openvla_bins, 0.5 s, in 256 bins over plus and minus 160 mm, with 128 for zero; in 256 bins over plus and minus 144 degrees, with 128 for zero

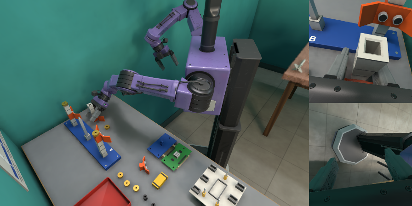R 96 -238 1156, 52 71 47, 78 -17 -60, 94. L -372 81 1048, -55 83 -9, -72 -42 56, 46. Base. Camera 758, -6 -76 -64

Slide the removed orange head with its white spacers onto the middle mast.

128 128 128 128 128 128 255 128 131 130 128 128 128 126 128 128 128
